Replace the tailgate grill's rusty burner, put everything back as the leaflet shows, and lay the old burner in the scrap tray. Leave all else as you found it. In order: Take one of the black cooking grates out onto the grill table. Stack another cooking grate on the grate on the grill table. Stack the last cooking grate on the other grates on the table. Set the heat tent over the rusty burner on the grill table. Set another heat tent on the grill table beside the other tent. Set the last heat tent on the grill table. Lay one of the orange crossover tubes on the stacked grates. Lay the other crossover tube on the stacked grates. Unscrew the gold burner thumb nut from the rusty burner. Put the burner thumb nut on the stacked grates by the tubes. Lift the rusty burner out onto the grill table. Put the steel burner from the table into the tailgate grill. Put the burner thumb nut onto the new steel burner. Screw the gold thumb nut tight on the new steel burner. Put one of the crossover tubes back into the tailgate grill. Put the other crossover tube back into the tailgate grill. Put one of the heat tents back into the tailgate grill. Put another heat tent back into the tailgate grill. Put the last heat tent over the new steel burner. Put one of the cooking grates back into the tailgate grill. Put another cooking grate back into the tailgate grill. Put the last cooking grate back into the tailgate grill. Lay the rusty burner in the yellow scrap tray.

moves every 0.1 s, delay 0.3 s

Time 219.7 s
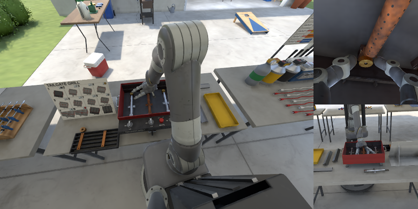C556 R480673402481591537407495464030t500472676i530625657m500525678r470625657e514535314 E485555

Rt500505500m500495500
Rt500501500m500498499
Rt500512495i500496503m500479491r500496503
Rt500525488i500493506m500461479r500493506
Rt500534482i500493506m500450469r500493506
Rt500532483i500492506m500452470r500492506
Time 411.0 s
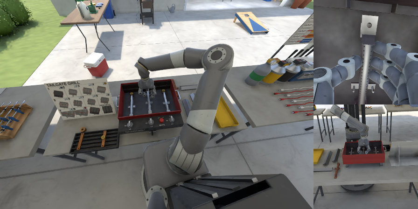C556 R481668388504600504599496516015t500481674i530520677m500519677r470518676e559562341 E485555

R501500495
hold
hold
Rr500487495
R500501500499499500500
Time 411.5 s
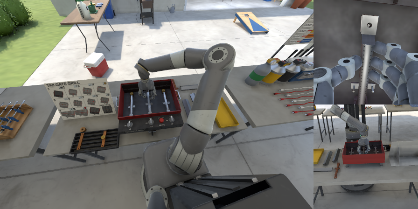C556 R482668386504600503599495516015t500481674i530520677m500519677r470517676e560562341 E485555

R500502500498499499500
R500502500497500499500
R500503500497500499500e500507505
R500503500497499499500
R500502500
R500501500499499500500
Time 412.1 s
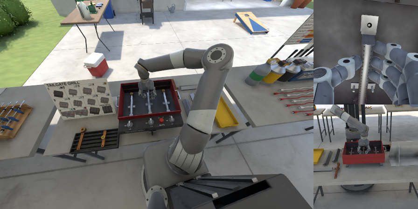C556 R482669386505600500599495516015t500481674i530520677m500519677r470517676e559564342 E485555

hold
hold
R500501500499499499500
R500502500498499499500
R500502501497499499500i500483493r500488496
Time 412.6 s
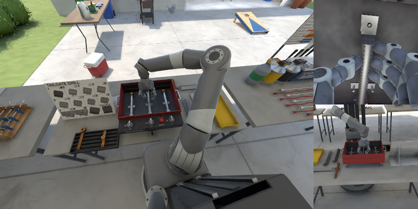C556 R482670386506600498598495517015t500481674i530520677m500519677r470517676e558565343 E485555

R501502501
R501502500498500500500
hold
R500500500
R500500500
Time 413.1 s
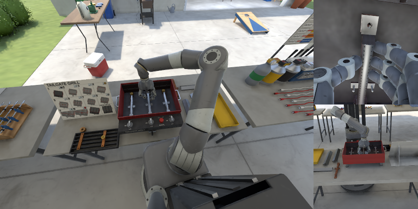C556 R482671386507600494598494517015t500481674i530520677m500519677r470517676e557566345 E485555

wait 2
R500500500t500520491i500487495m500488495r500492497
Rt500507497i500495498m500496498r500497499
Rt500499500i500501500m500501500r500501500
Rt500498500i500502500m500502500r500502500
Rt500497500i500503500m500503500r500503500
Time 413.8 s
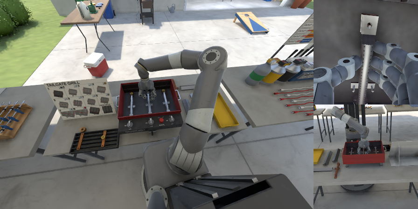C556 R482672386507600493598495517015t500481674i530520677m500519677r470517676e557566345 E485555

Rt500496500i500504500m500504500r500504500
Rt500487500i500511500m500511500r500512501
Rt500487501i500509501m500511501r500512502
Rr500510502
hold
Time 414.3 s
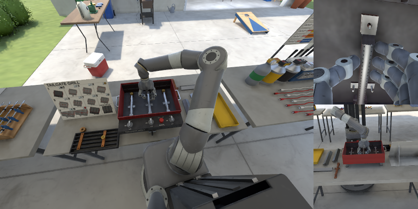C556 R482672386507600493598494517027t500475675i530526677m500525677r470523676e557566345 E485555

Ri500501500r500503500
Ri500501500
Rr500501500
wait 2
R501488500t500498500i500502500m500502500r500501500
R501474500t500495500i500505500m500505500r500504500
R500463499502500502500i500504500e506483485
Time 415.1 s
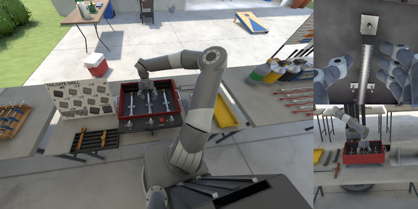C556 R482672386507600493598495517045t500465675i530533678m500533678r470533678e557566345 E485555

R500459498503499504500i500504500m500504500r500504500
R501456496504498504500t500496501i500504500m500504500r500504500e512481478
R500458496504498504500
R500475497
Rt500498500
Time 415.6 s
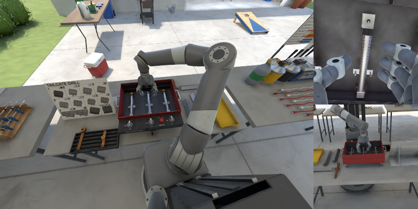C556 R482655386503600497598498518054t500461675i530538678m500538678r470537678e561557336 E485555

R499501501r500501500
hold
R498499498500498500500t500496500i500504500m500504500r500504500
R490498489500487500500m500505500r500505500
R480496479500474500500i500504500m500504500r500504500e495500502
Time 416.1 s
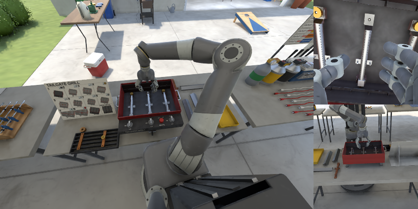C556 R481646385500600500598500519059t500457676i530540678m500540678r470540678e562554332 E485555

R476494474500469500500t500494500i500506500m500506500r500506500
R477494474500468500500t500496500i500504500m500503500r500503500
R477493474500468500500t500492500i500508500m500508500r500508500e492500505
R476493474499468500500t500496500i500503500m500503500r500503500
R476495476499468500500t500491500i500509500m500509500r500509500
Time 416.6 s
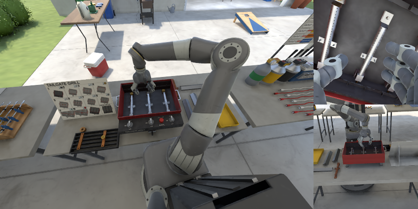C556 R473644376500600500583500555070t500453676i530546678m500546678r470546678e559553333 E485555

R476495475500469500500t500496500i500503500m500503500r500503500e488502506
R477494475500469500500t500490500i500510500m500510500r500510500
R477495475499468500500t500496500i500503500m500503500r500503500
R474499473500469499500t500490500i500510500m500510500r500510500e479501507
R472503472502469497500t500496500i500503500m500504500r500504500
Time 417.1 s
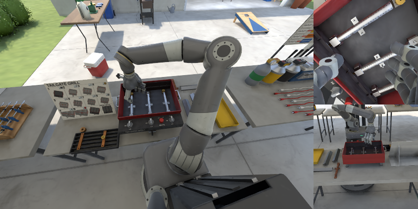C556 R460640362500600501535499594086t500445676i530554678m500554678r470554678e553554336 E485555

R472503471503469496500t500489500i500510500m500510500r500510500e469498505
R472502471503469497500t500497500i500502500m500502500r500502500
R472502472503469497500t500490500i500510500m500510500r500510500
R472502472503469496500t500498500i500502500m500502500r500502500e466498501
R471503470503469496500t500490500i500510500m500510500r500509500
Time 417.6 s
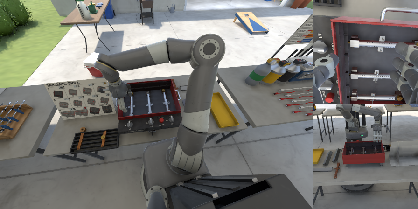C556 R445640346504600504474497597107t500434676i530564678m500564678r470564678e537553339 E485555

R472504471503469497500t500497500i500502500m500502500r500502500
R473504471503469497500t500489499i500510499m500510499r500510499e468501497
R474506471503470497500t500497499i500502499m500502499r500502499
R476513469506472498500t500489500i500510500m500510500r500510500
R477520467510473500500t500498500i500501500m500501500r500501500e467501490
